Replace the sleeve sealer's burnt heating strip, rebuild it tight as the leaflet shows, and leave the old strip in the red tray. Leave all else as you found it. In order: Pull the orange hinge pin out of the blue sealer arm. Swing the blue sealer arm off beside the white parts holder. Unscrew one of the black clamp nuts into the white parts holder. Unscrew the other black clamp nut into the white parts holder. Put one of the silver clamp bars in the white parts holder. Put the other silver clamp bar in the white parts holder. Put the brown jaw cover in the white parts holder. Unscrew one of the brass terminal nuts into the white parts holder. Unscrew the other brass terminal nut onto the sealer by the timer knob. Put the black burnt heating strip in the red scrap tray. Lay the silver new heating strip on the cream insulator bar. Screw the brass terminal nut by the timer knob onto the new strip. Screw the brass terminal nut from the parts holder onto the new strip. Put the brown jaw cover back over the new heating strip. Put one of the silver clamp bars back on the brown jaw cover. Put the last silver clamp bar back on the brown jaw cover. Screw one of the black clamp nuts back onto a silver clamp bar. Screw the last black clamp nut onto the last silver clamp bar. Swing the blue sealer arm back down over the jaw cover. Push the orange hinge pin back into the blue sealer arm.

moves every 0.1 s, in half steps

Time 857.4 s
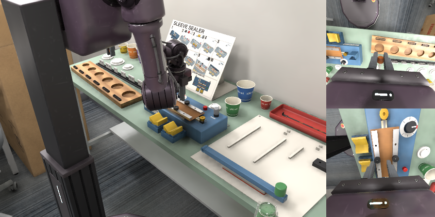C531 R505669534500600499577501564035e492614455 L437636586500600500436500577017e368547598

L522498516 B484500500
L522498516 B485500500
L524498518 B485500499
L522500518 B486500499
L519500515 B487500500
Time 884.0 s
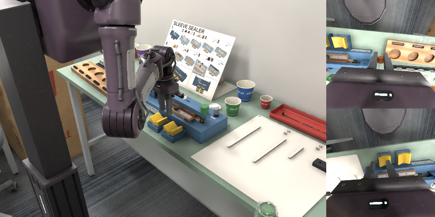C531 R495662506501600499440501580033e470611419 L452657568500600500436500577017e388565594

L526536467
L524536468
L524534470
L524536470
L523538474
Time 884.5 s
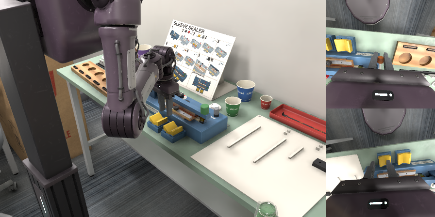C531 R495662506501600499440501580033e470611419 L459667561500600500436500577017e397573591

L521536479
L518528484
L517516495
L516508504
L511504507
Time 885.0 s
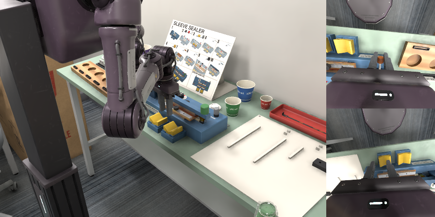C531 R495662506501600499440501580033e470611419 L465675558500600500436500577017e403577588

L506502506
L503500503
hold
hold
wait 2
L498498499
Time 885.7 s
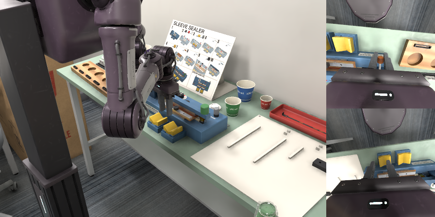C531 R495662506501600499440501580033e470611419 L466675559500600500436500577017e404577588

hold
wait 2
L499500498
L502500499
L502500499
L502500499
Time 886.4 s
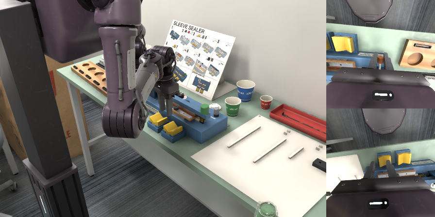C531 R495662506501600499440501580033e470611419 L466675559500600500436500577017e404577588

L502500499
L502500499
L502502501
L502502501
hold
